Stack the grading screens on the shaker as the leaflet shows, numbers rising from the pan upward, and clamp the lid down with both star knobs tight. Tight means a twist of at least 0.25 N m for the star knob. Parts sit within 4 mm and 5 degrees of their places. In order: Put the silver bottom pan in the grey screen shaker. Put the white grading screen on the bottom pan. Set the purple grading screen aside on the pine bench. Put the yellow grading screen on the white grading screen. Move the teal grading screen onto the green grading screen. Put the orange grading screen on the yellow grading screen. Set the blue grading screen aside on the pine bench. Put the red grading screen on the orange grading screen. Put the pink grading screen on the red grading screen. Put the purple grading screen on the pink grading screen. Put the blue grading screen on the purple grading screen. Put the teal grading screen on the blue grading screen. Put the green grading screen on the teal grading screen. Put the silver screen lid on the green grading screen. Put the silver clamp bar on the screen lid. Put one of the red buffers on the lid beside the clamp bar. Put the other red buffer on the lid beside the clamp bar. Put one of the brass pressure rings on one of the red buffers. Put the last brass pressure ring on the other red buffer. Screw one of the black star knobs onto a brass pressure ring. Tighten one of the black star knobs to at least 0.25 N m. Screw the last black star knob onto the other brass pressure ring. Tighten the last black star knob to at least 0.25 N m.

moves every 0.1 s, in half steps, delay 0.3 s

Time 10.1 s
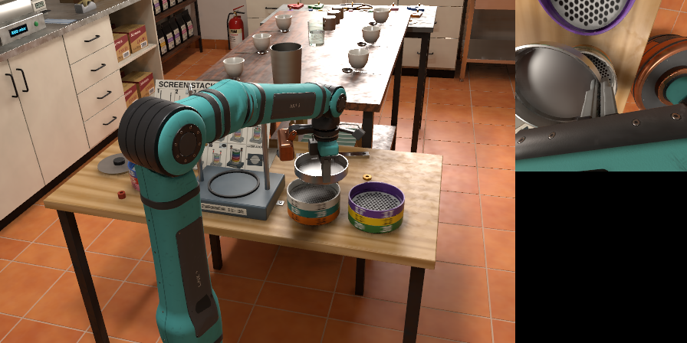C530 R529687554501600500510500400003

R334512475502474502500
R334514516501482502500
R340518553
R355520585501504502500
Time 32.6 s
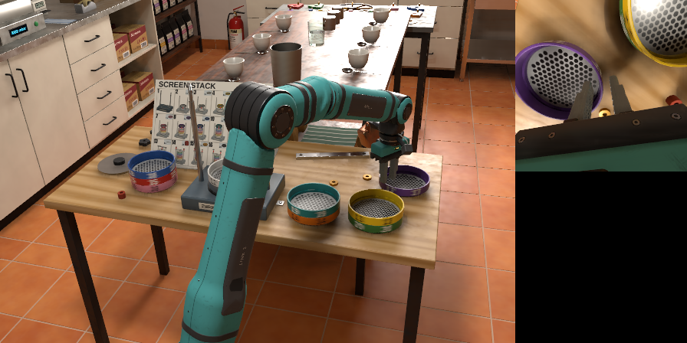C530 R584706589500600500417500445030

R458482371500432500500
R456492364499430499500
R454496363499430498500
R456498366499434498500
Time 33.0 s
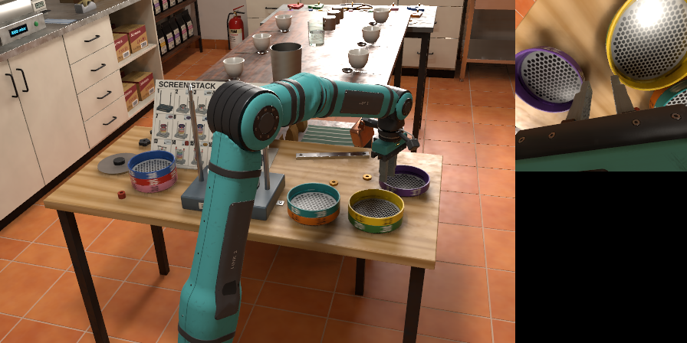C530 R579699573500600501438500422030

R458500375498438501500
R466500393498446501500
R472500414498456501500
R480500437498468500500
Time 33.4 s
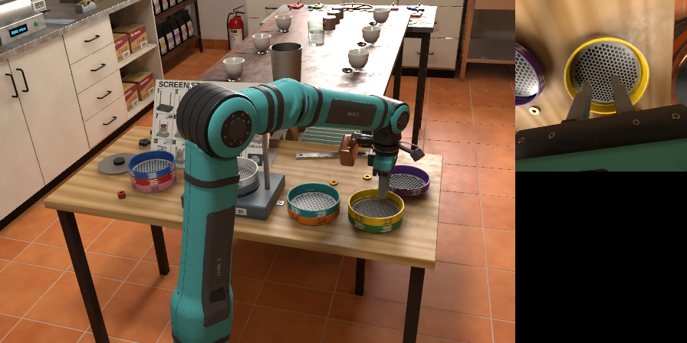C530 R572699552500600501471501404030

R485500458500480500500
R491500475500488500500
hold
hold
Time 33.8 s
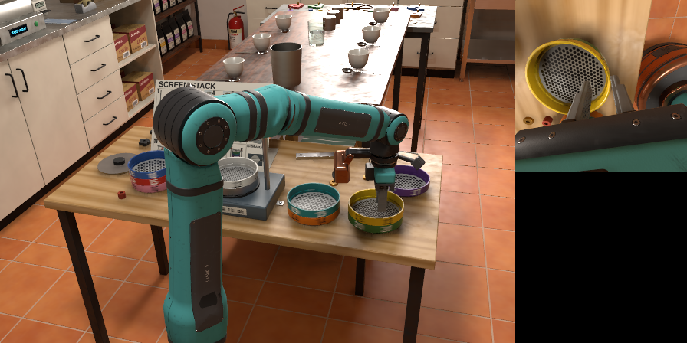C530 R569699540500600500492500400030

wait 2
R498506500
R498516502
R498528502
R498536500
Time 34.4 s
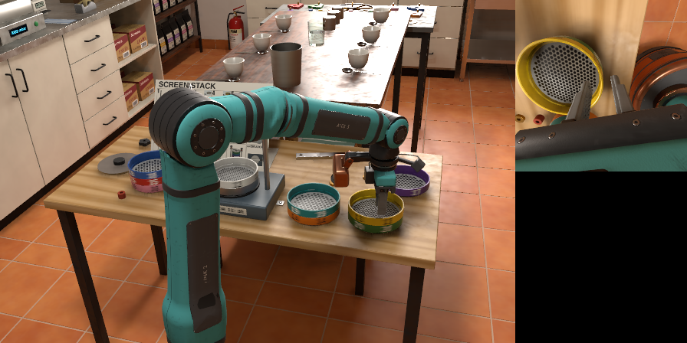C530 R568699539500600501494501400030

R500540500
R500540500
R500534500
R498528498
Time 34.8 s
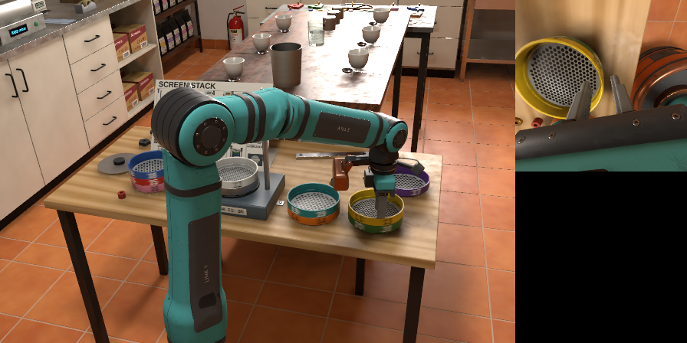C530 R568704539500600500494500400030

hold
hold
hold
hold
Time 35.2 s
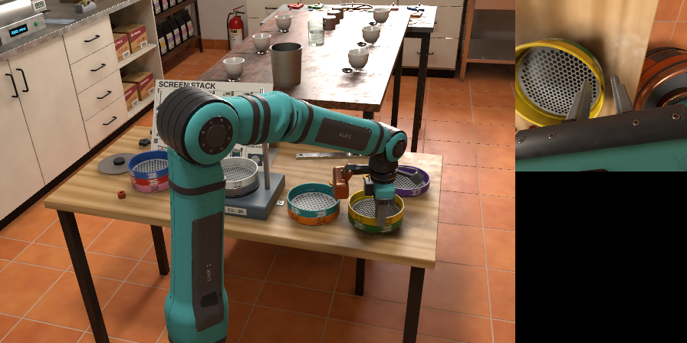C530 R568710539500600500494500400030

R498498500500500500470
hold
hold
hold
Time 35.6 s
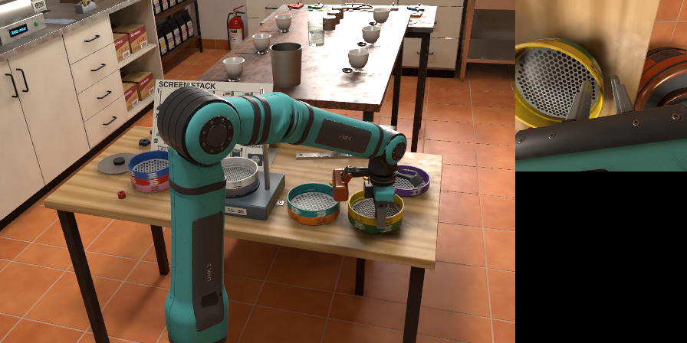C530 R568711539500600501494500400029

R500496500
R500486500
R498472500
R490450499
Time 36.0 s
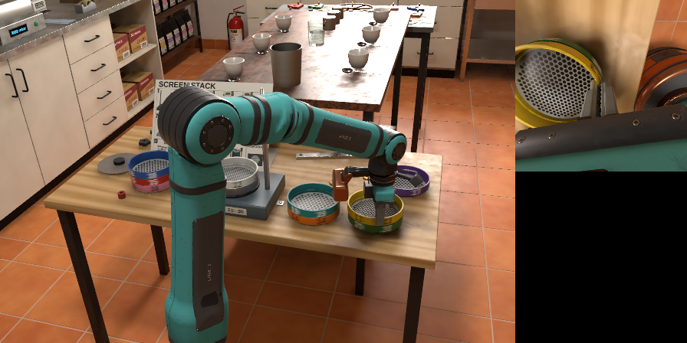C530 R568711539500600500494500400003

R474432498
R442420499
R406420499500498500500
R372430499500494500500
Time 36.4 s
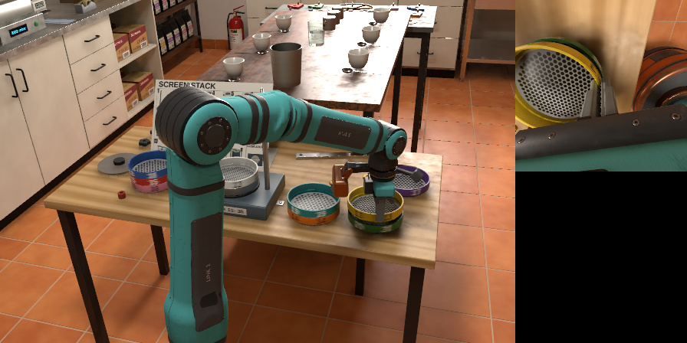C530 R567705539500600500494500400003

R348444500500492500500
R336456501500488500500
R332464501502486502500
R330470499502482502500
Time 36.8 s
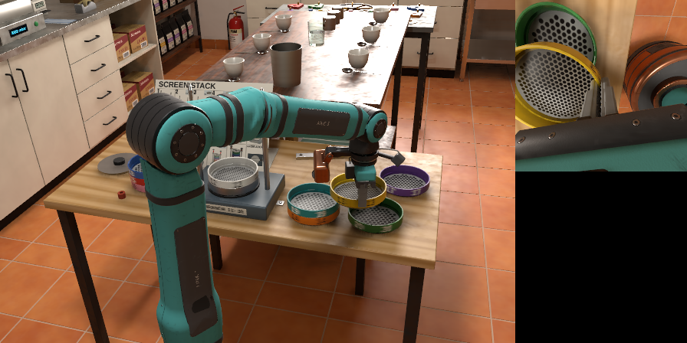C530 R550693539500600500497500400003

R330472497502480502500
R330472495502478502500
R330474496500476502500
R331476505502474502500
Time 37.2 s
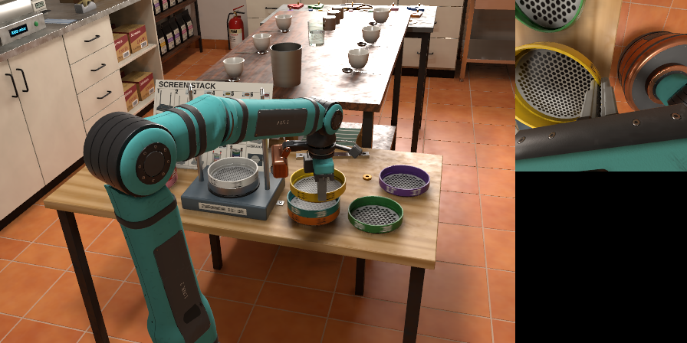C530 R523688539501600500505500400003

R335478518500474502500
R343480546502476502500
R355484573501482504500
R373490604501494504500
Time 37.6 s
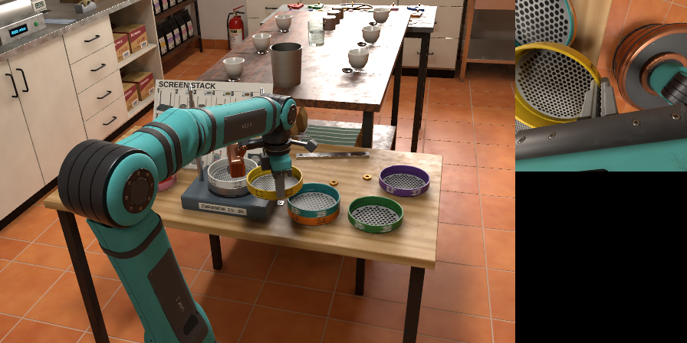C530 R496684540501600500519500402003

R392496623501508502500
R418504629501524502500
R442512624501536502500
R465516603502540502500
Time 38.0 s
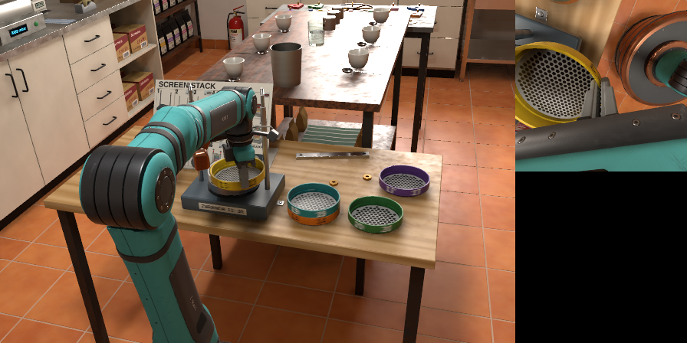C530 R476683554501600500524499403003

R481518580502540500500
R490516555502532500500
R496512534502522500500
R498506518502512500500
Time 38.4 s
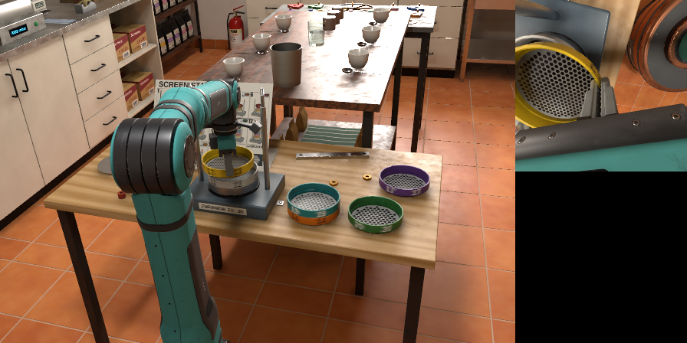C530 R468685572500600499504499400003

hold
hold
hold
hold
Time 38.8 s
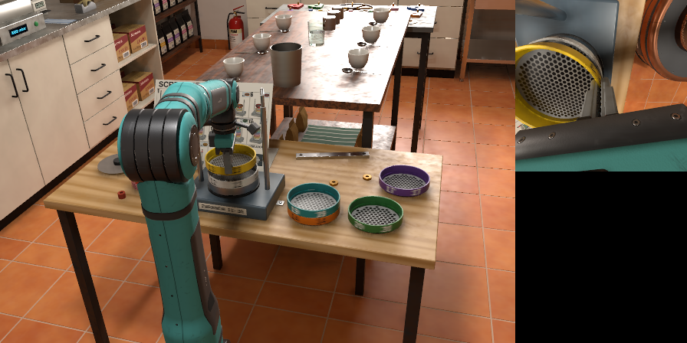C530 R467687576500600500495500400003

hold
R502498498
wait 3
R502504498
R504510498
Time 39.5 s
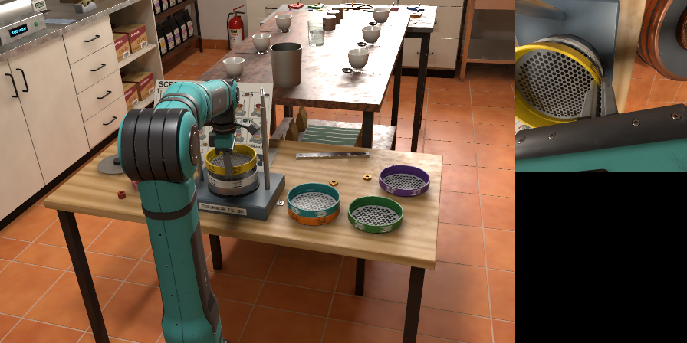C530 R468687576500600500494500400003

R504518498
R504520498
R502520498
R500518498
hold
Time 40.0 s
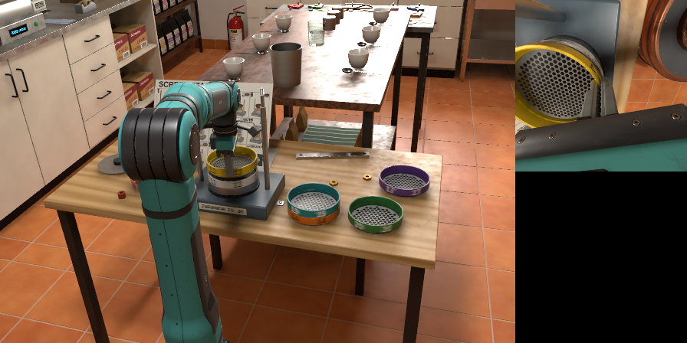C530 R468690576500600500494500400003

hold
hold
R500498496
hold
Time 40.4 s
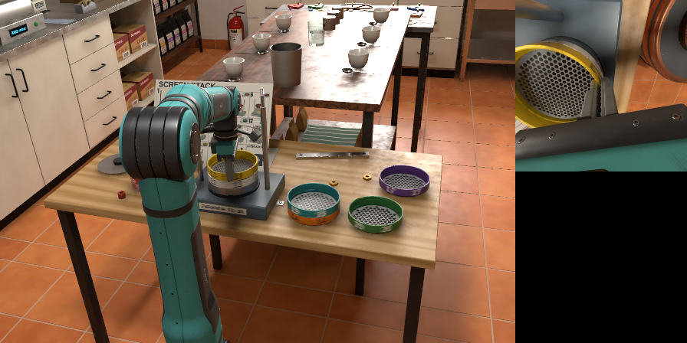C530 R468692576500600500494500400003

hold
hold
R500498498500500500523
hold
hold
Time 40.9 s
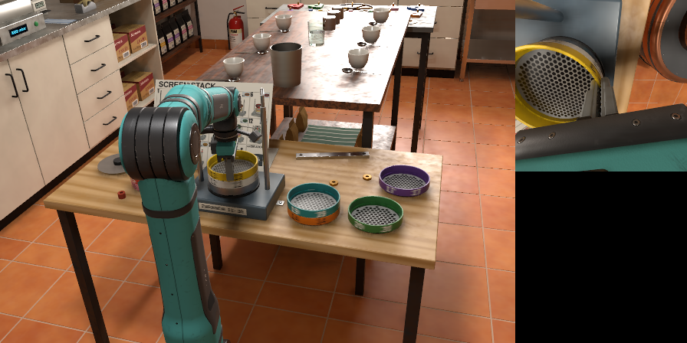C530 R468692576500600500494500400003

hold
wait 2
R500486498
R500474498
R500454498
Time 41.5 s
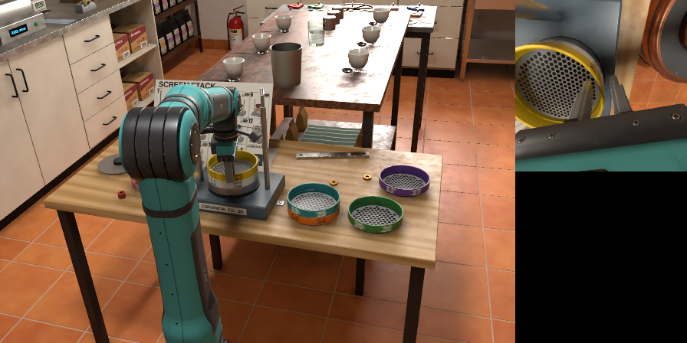C530 R468692576500600500494500400026

R502444496
R511442487500502500500
R527448476500504500500
R552470457500508500500
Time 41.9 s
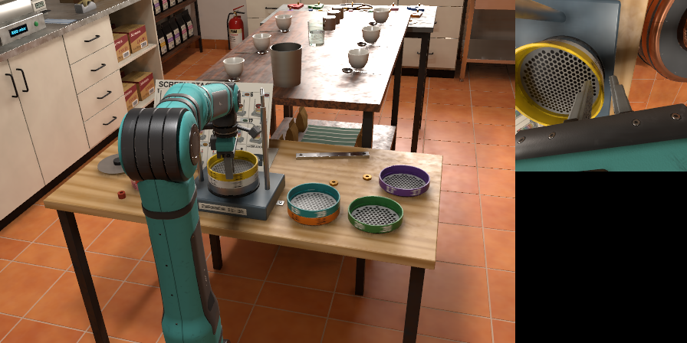C530 R468687576500600500494500400026

R576494441500512500504
R603520428500516500500
R626536426500518500500
R641548431500520500500
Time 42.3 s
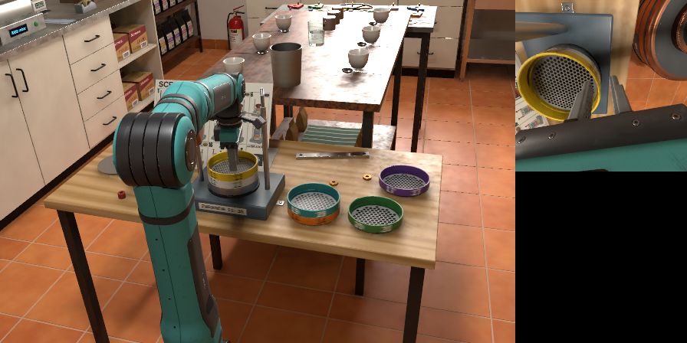C530 R475681571500600500491500400030

R647556441500522500500
R643558449500520498500
R636556456500520498500
R616548462499516496500
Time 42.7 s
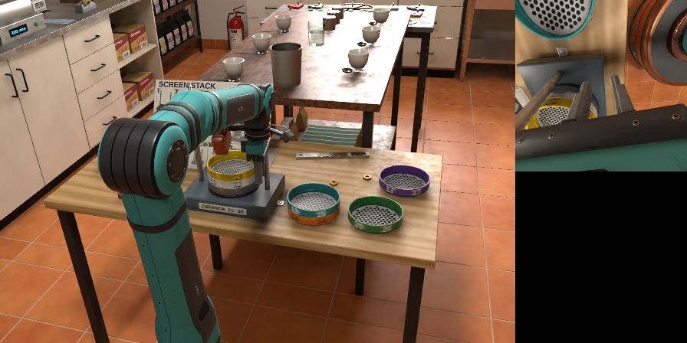C530 R496688560499600500480500402030

R595540469499514498500
R569528478
R545518484499506498500
R525508492
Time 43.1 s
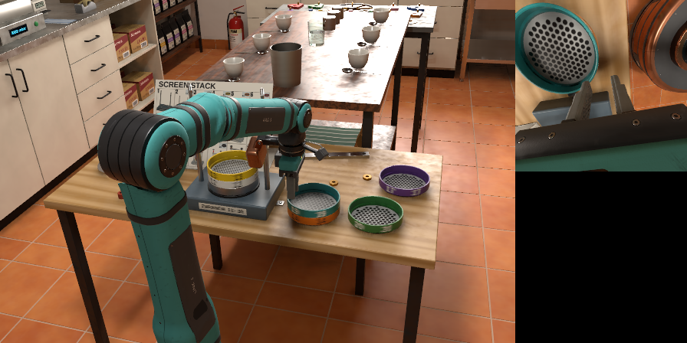C530 R515697554499600500471500404030

R511504496
hold
hold
R499498498
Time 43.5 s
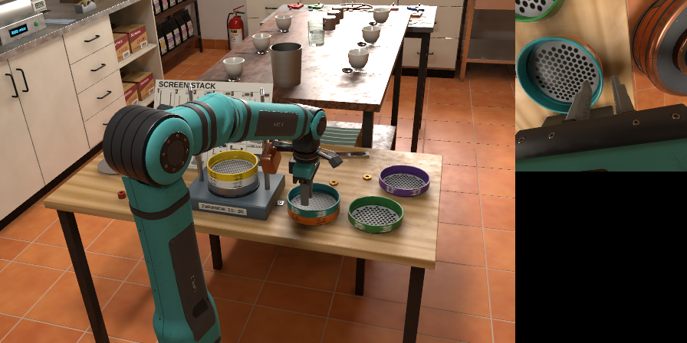C530 R521699552499600500469500405030

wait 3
R497498499
hold
hold
R497506499
R497516499
R497530499
R499538498
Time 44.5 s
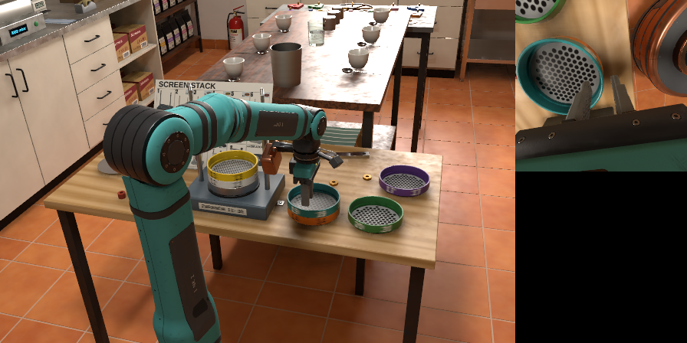C530 R521699552500600500468500405030

R499542498
R499540498
R499534498
R499526498
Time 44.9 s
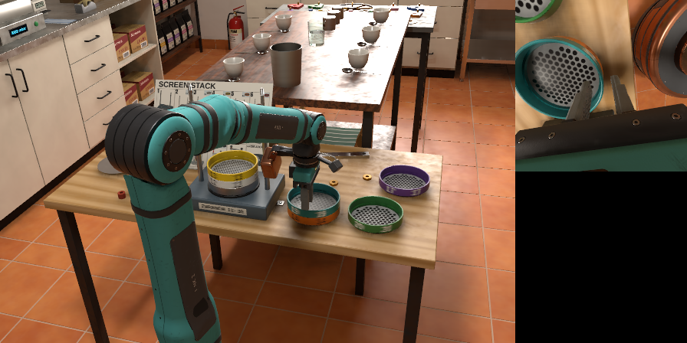C530 R521704552500600500468500405030

hold
hold
hold
hold
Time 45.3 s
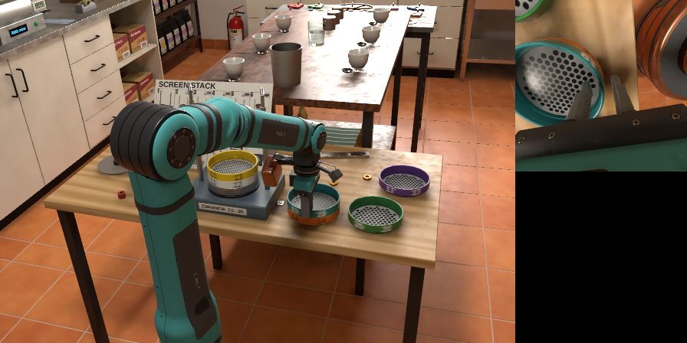C530 R521710552500600500468500405030

R500498500500500500470
hold
hold
R497498499
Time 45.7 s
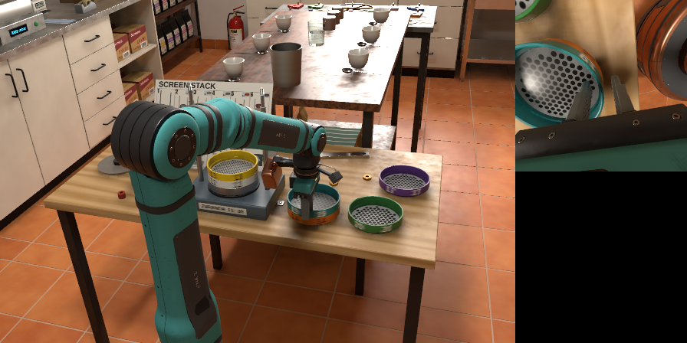C530 R521710552500600500468500405018

R497492499
R497480499
R503464497
R509446495
R526444489502500499500
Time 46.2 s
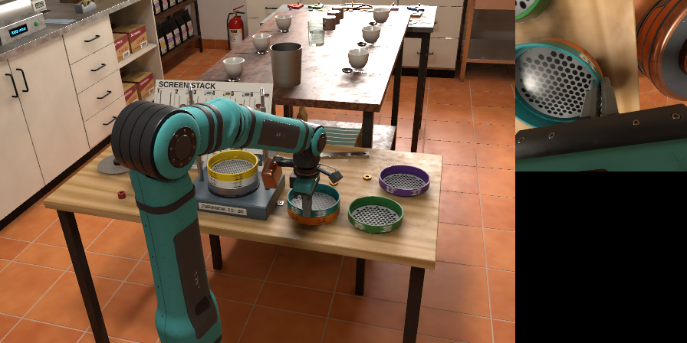C530 R521710552500600500468500405004

R551458483
R586476473
R621488464
R642492459
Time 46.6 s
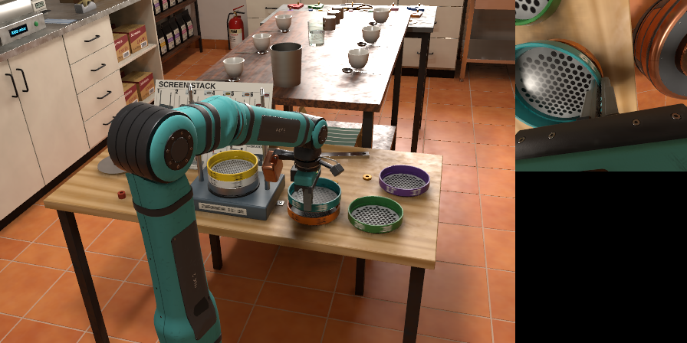C530 R523703552500600500469500405004

R649498454
R638508458
R616518463
R587520471
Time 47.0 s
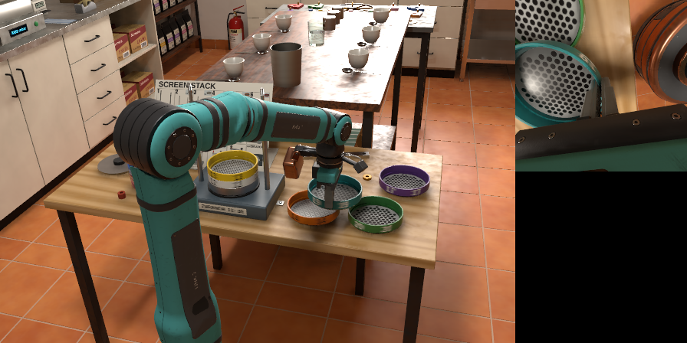C530 R542701547499600501469500405004

R561518480
R536510488
hold
hold
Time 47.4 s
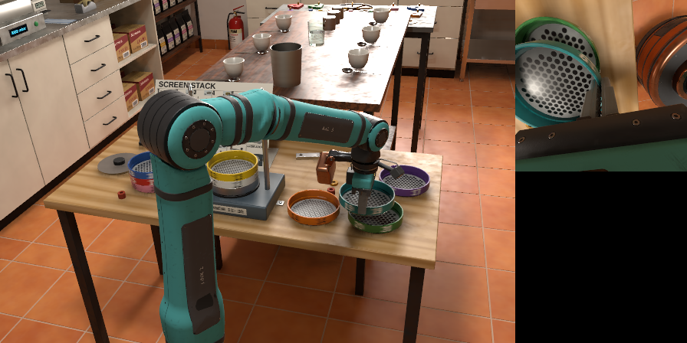C530 R560704541499600500468500405004

hold
hold
R499506498
R499512498
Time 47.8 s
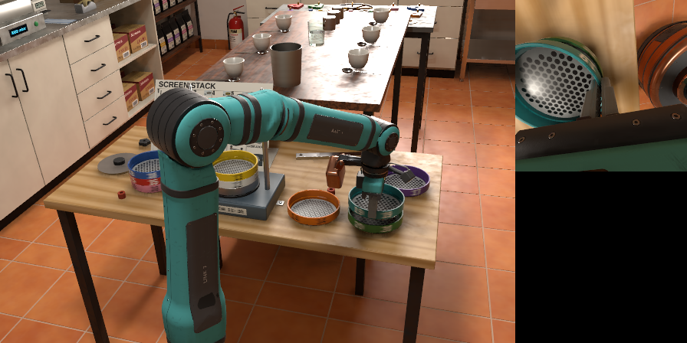C530 R564705540500600500469500405004

R499520498
R500520500
R498520501
R498518501
hold
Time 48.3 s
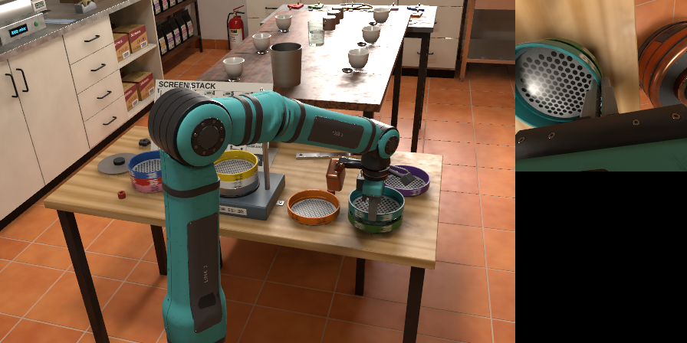C530 R564708540500600500469500405004

hold
hold
hold
R499500498500500500522
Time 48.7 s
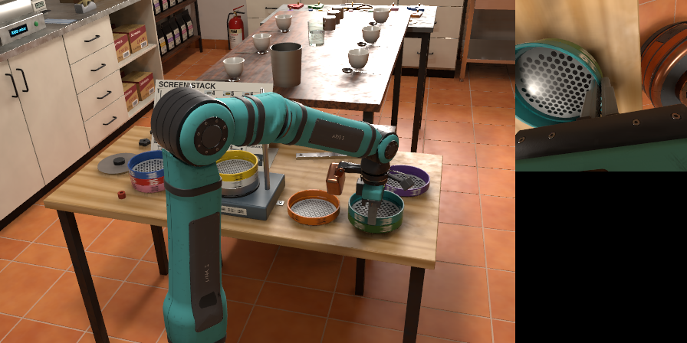C530 R564710540500600500468500405004

hold
hold
hold
hold
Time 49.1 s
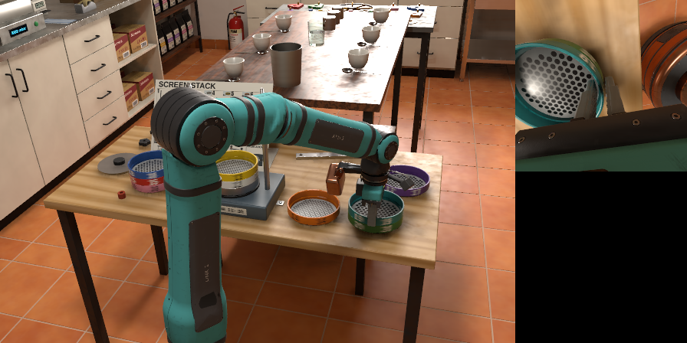C530 R564711540500600500468500405026

hold
R498486501
R498474501
R497458499
R497450499
R490444501500498500500
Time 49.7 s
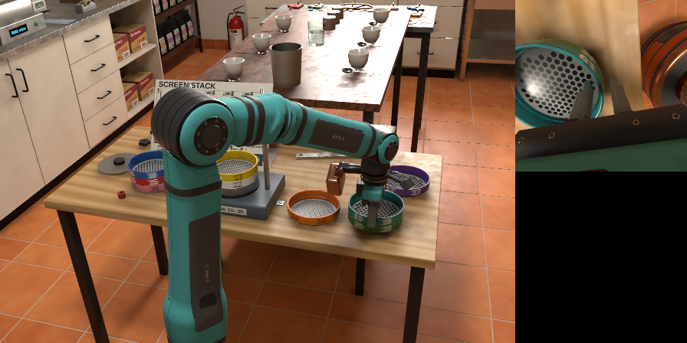C530 R564709540500600500469500405026

R479446507500494500500
R456462513500488500500
R433480520500482500504
R404498527500474500500
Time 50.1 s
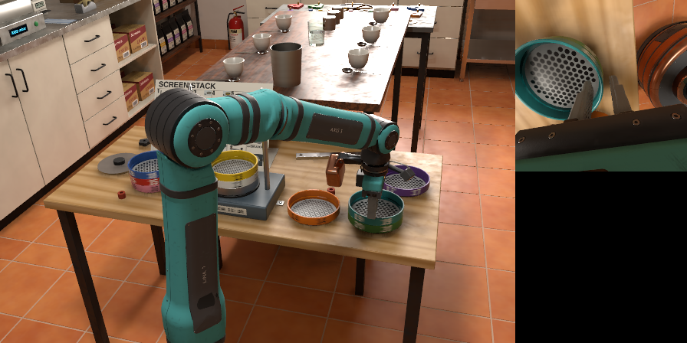C530 R563701540500600500469500405026

R383510534500468500500
R377518537500466500500
R383524536500468500500
R399524532500472500500
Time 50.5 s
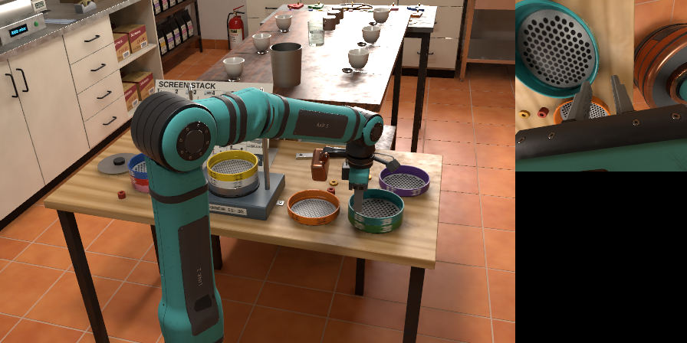C530 R550700544500600500481500402030

R418522527500478502500
R441514519502484502500
R460510513502490502500
R478504506
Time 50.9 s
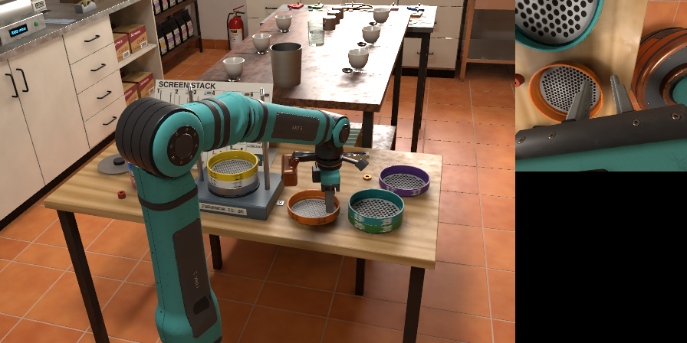C530 R533704550501600500498500400030

hold
R496500500500498500500
R498498498
hold
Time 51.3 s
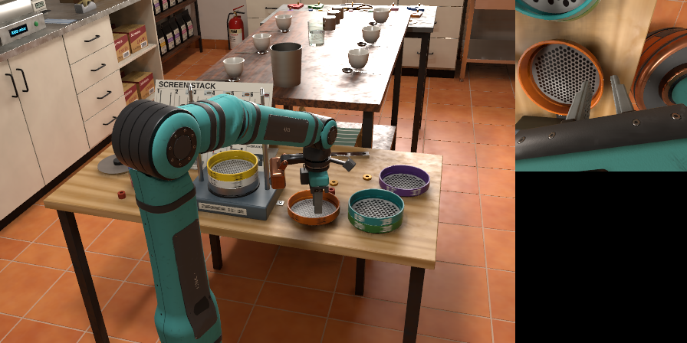C530 R528705552500600500502500400030

hold
R498508500
R498518500
R498530500
R500536498
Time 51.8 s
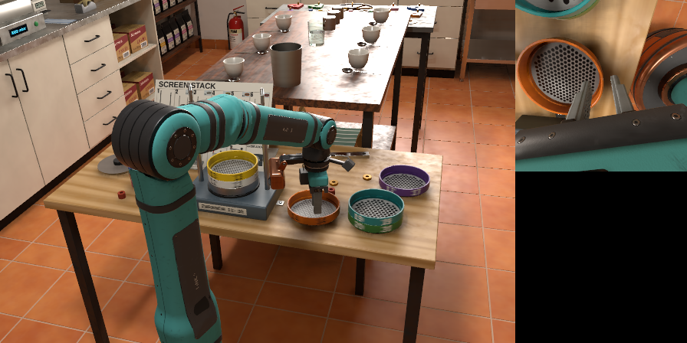C530 R528705551500600500503500400030

R500540498
R500540498
R498534498
R498526498
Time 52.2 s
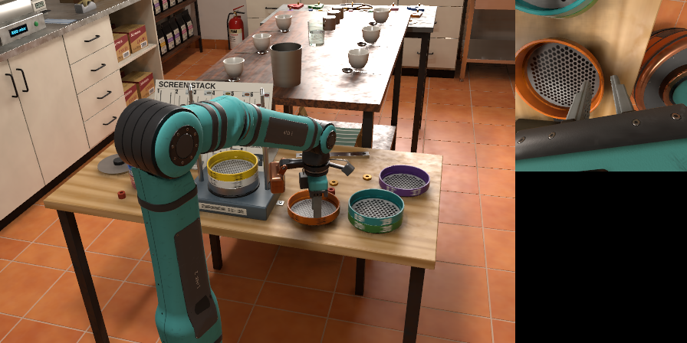C530 R528710552500600500503500400030

hold
hold
hold
hold
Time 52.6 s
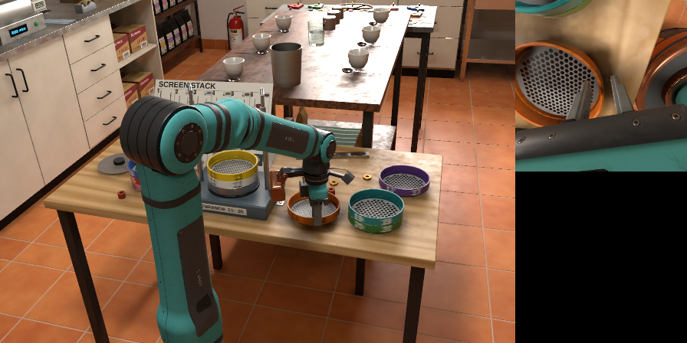C530 R528716552500600500503500400030

R500498500500500500470
hold
hold
hold
hold
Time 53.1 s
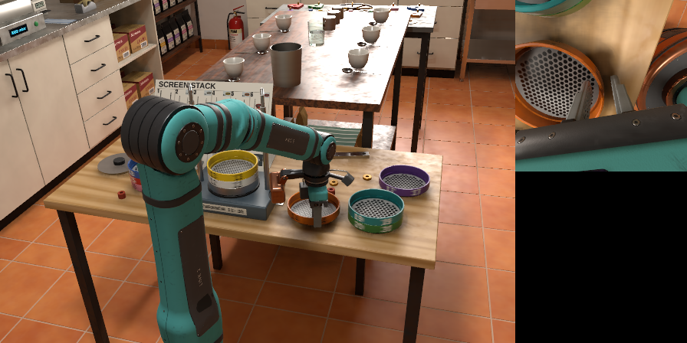C530 R528716552500600500503500400019

R498488498
R498474498
R492452494
R482430489
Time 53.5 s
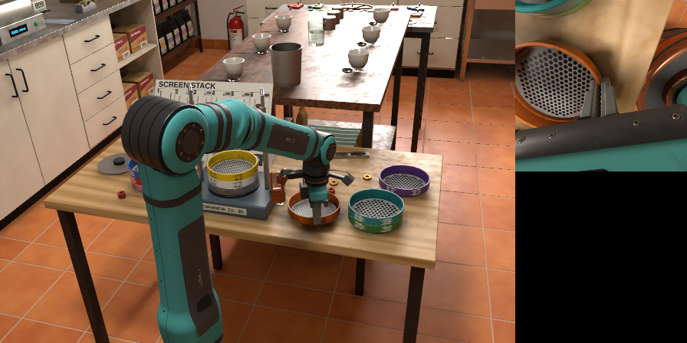C530 R528716552500600500503500400004

R459414475502502500500
R431406460
R403404449
R385402445
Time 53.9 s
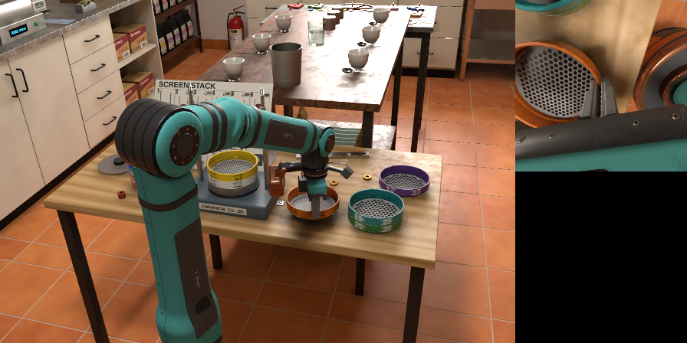C530 R525707550500600500503500400004

R377402449500498500500
R371402457500496502500
R369410477500490502500
R366422500500486502500
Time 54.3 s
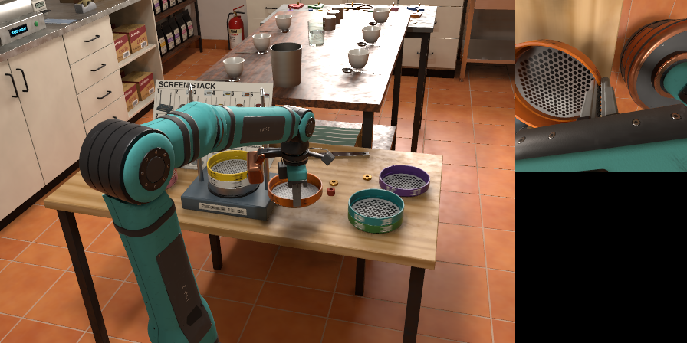C530 R509692542501600500502500400004

R368440534500480502500
R371458566500476502500
R385478598500478502500
R402492621
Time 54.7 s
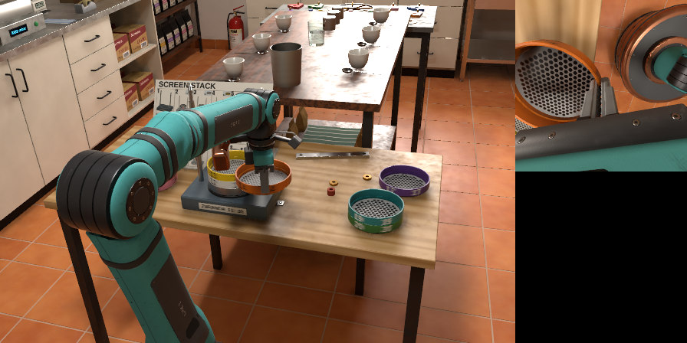C530 R488679541501600500509500400004

R429504630502500502500
R453510628502512502500
R476518610502520502500
R490520588502522500500
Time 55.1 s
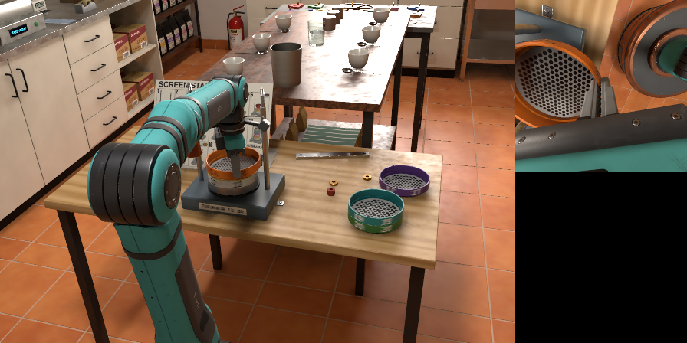C530 R472677558501600499517499402004

R498518560502520500500
R502514540502514500500
R503506520502508500500
R502502508
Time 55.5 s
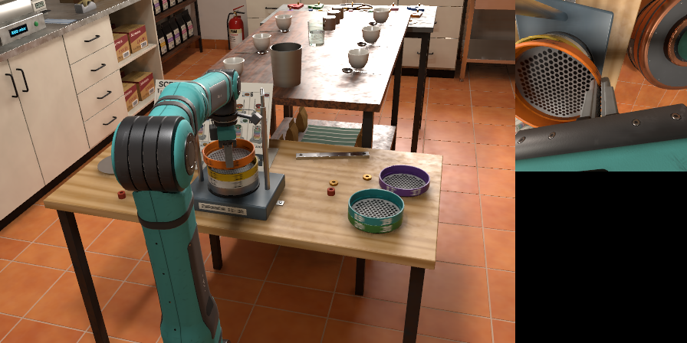C530 R469680573500600499506499400004

hold
R500498498502500500500
hold
hold
